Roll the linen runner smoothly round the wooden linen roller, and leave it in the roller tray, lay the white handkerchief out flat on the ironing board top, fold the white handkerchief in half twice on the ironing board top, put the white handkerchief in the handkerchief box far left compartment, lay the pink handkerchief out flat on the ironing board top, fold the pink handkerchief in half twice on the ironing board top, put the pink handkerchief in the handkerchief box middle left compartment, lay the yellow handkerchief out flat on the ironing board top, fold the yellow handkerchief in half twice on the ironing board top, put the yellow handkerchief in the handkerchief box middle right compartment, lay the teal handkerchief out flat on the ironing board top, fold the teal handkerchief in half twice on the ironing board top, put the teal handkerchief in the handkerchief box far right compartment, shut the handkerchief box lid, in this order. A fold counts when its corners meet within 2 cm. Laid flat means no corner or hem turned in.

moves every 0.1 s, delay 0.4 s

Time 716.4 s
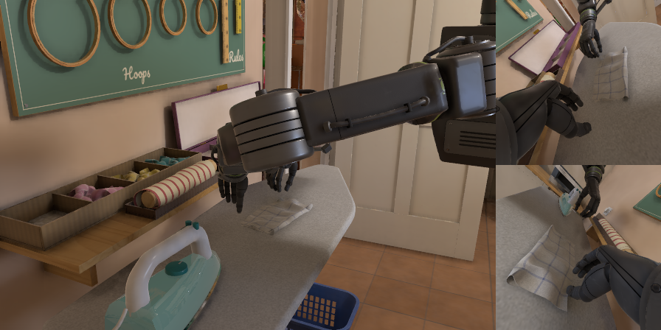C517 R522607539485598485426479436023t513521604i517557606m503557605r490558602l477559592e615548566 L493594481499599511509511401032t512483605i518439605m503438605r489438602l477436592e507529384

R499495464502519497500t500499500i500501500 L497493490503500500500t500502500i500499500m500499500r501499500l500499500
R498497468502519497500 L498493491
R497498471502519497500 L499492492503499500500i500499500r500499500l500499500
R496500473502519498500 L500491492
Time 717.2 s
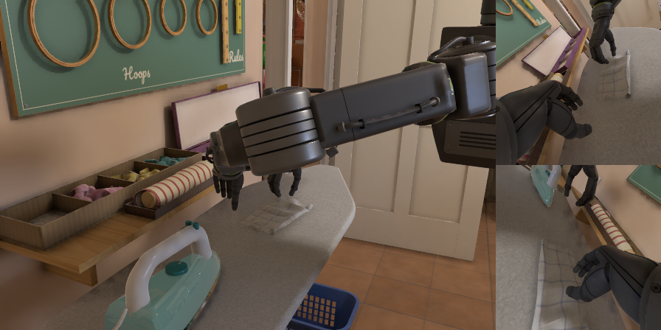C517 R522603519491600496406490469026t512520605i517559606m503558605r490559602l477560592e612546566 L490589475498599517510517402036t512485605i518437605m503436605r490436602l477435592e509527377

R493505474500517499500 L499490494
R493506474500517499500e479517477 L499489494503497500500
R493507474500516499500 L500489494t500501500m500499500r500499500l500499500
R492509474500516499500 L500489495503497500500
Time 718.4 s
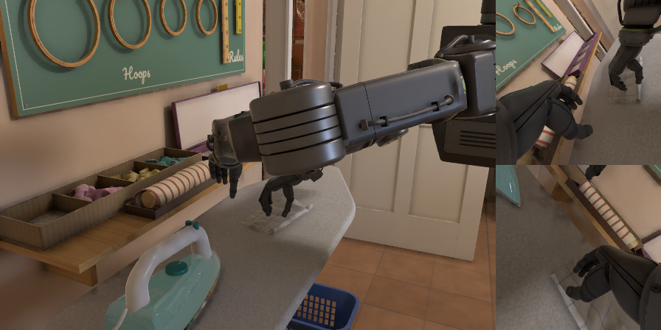C517 R515607496494600501402494521026t512520605i517559606m503558605r490559602l477560592e595564545 L489579470495597525517526405039t513487605i518435605m503435605r489434602l477432592e513524368

hold
hold
hold
R501501501
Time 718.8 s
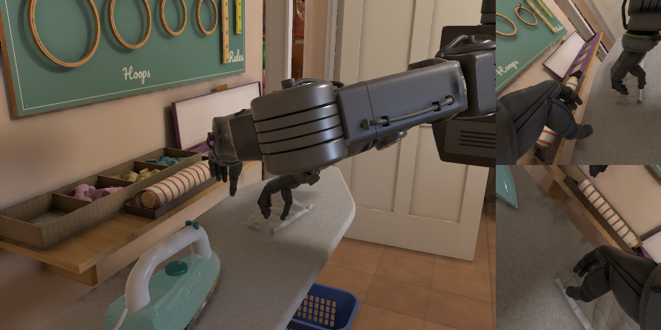C517 R514608495494600501403494525026t512520605i517559606m503558605r490559602l477560592e594565543 L489578470495597526518526405039t513487605i518435605m503435605r489434602l477432592e513524367

L502501500
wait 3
R501504499500501499500
R501509498500502499500 L501500500
R500513498500503499500
R499515498500504500500
R498515498500504500500
R499514498
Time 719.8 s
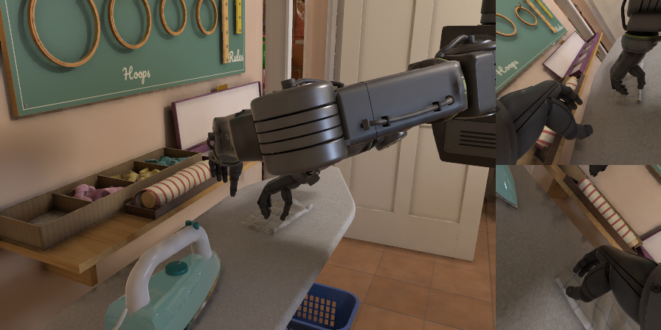C517 R514608495494600501403494525026t512520605i517559606m503558605r490559602l477560592e594565543 L489578470495597526518526405039t513487605i518435605m503435605r489434602l477432592e513524367

R500511498500502500500
hold
hold
hold
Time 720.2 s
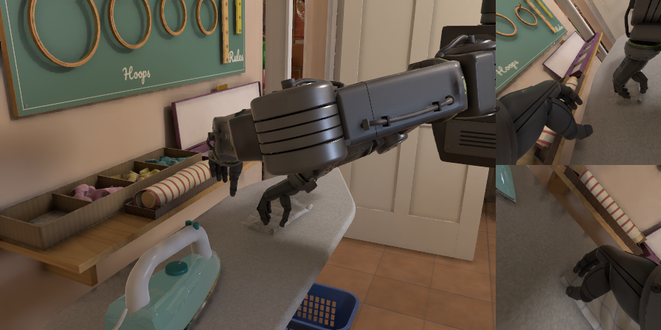C517 R514613494495600501404495529026t512520605i517559606m503558605r490559602l477560592e593567540 L489578470495597526518526405039t513487605i518435605m503435605r489434602l477432592e513524367

hold
hold
R501501501
R502502501
R502503501
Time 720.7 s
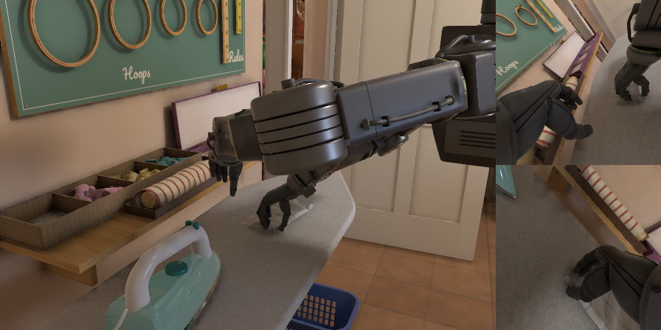C517 R514615494495600501405495530026t512520605i517559606m503558605r490559602l477560592e593568539 L489578470495597526518526405039t513487605i518435605m503435605r489434602l477432592e513524367

hold
R501503500
R501503500t500502500i500499500r500498500l500499500
R500503500t501506499i500496499m500499500
R499503500t500503500i500497500m500498500r500498500l500498500
R499503501t500504499i500497499m500499500r500495500l500494500
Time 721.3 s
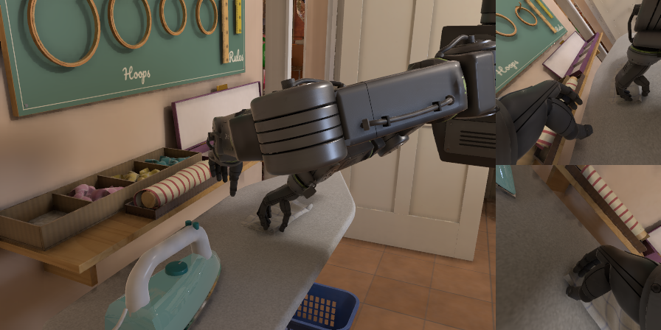C517 R514615494495600501405495530026t512520605i517559606m503558605r490559602l477560592e594568539 L489578470495597526518526405039t513487605i518435605m503435605r489434602l477432592e513524367

R499503501t501511497i500495499m500497499r500495500
R498503501t502519493i500490497m500495498r500495500l500495500
R498502501t503524491i500488496m500494498
R498501501t502517493m500495499
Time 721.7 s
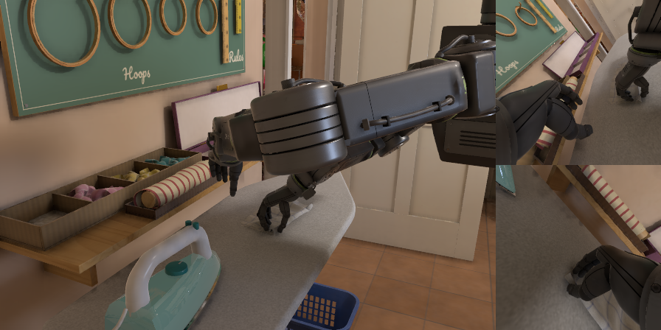C517 R514616494495600501405495530021t513523604i517556605m503557605r490557602l477559592e594568539 L489578470495597526518526405039t513487605i518435605m503435605r489434602l477432592e513524367

Ri499492497m500496499r500498500l500498500
R498501501t501512495i499490497m500496499r500498500l500498500
R498502501m500496499r500497500l500497500
Rt501512494m500496499
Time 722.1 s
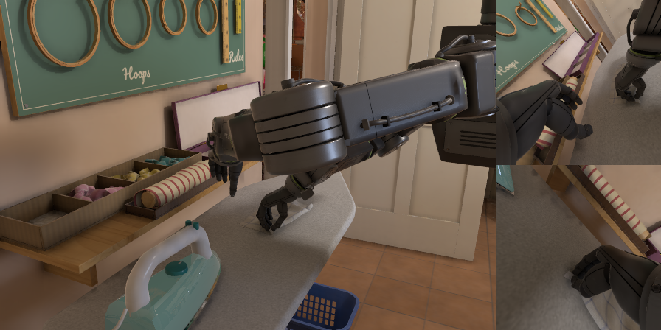C517 R513616494495600501405495530000t514538600i518549603m503552603r490551602l477553592e593568538 L489578470495597526518526405039t513487605i518435605m503435605r489434602l477432592e513524367

Rt502514494i500488496m500495499r500498500l500498500
Rr500498500
Rl500499500
Rt501512494i499489496r500498500l500498500
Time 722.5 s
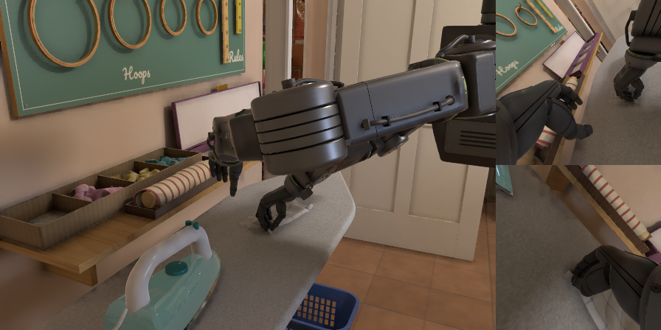C517 R512616494495600501405495530000t514538601i517550604m503551604r490549602l477550592e593568538 L489578470495597526518526405039t513487605i518435605m503435605r489434602l477432592e513524367

Rt500509496i499490497
R501501500t500508497m501496499
R500502500t501510496
Rt501511495i499489496
Rm500495498r500499500l500499500
R501502501
Ri500489496
hold
Rt501512495
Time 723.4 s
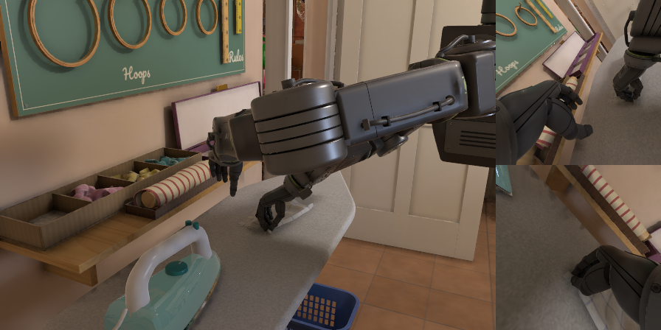C517 R512616494495600501405495530000t514538602i517550605m504550605r490545602l476547592e593568538 L489578470495597526518526405039t513487605i518435605m503435605r489434602l477432592e513524367

R501502501
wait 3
R500496501501500501500
R500490501502499503500
R500484502502498504500i500488496
R500481502501497505500
R501480504498496506500
R501481505495496506500m500495498r500499500l500499500
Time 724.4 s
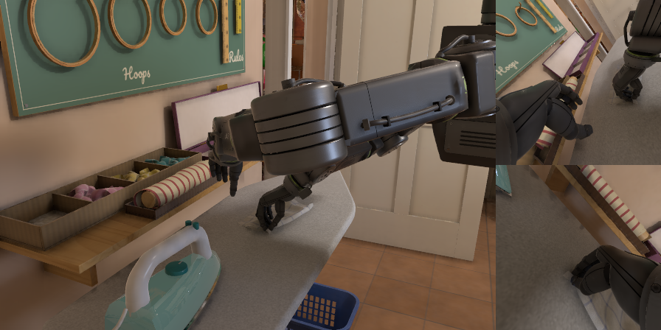C517 R511615495494600502405494530000t514538602i517550605m503550605r490545602l476546592e593568538 L489578470495597526518526405039t513487605i518435605m503435605r489434602l477432592e513524367

R501481507493496506500t500513494
R501482508491496507500
R502482510491496507500
R503483511491496507500
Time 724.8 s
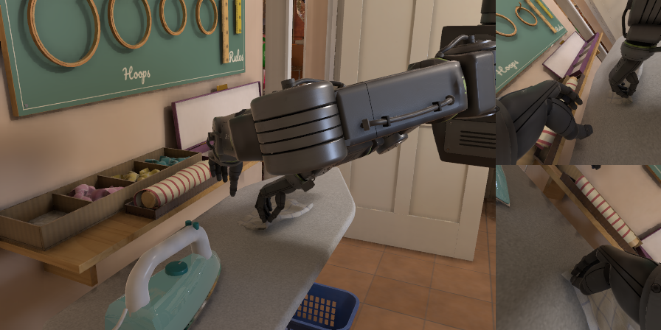C517 R511610496489599502404489527000t515538602i518550606m503550605r490545602l476546592e593567540 L489578470495597526518526405039t513487605i518435605m503435605r489434602l477432592e513524367

R502487509493497505500
hold
R501497502
hold
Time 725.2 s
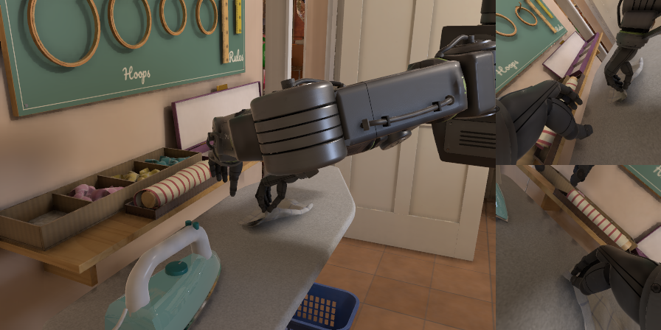C517 R511604498483598492404485524000t515538602i518550606m503549605r490544602l476545592e598565545 L489578470495597526518526405039t513487605i518435605m503435605r489434602l477432592e513524367

hold
hold
hold
hold
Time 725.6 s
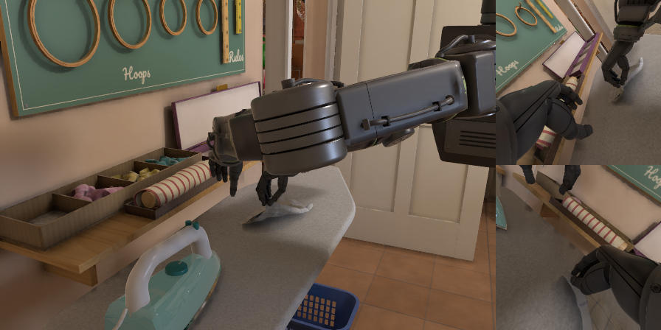C517 R511601499480597487404483523000t515538602i518550606m503549605r490544602l476545592e601564549 L489578470495597526518526405039t513487605i518435605m503435605r489434602l477432592e513524367

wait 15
R501495505497500501500e503494507 L500501501502498496500
R502488509494500502500 L500501502504496492500i499501500l500501500
R501483512492500503500 L499501504506494488500
R501481513491499503500 L499502505506493486500t500499500i499500500m500501500r500501500
R500481515490499503500 L499502505506492486500i500501500
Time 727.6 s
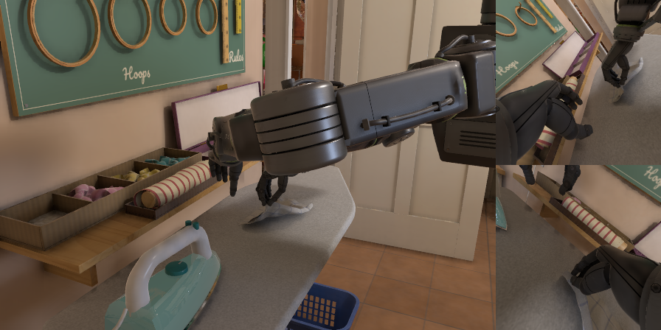C517 R511601499479597487404483523000t515538602i518550606m503549605r490544602l476545592e601564549 L489578470495597526518526405039t513487605i518435605m503435605r489434602l477432592e513524367

R500481516490499504500 L499502506506492486500i501500500
R502481517490499504500 L500503506506492486500i500501500
R503481517490499504500 L500504507507493486500t500499500r500501500l500501500
R503481516490499503500 L501504506507493486500i500501500m500501500
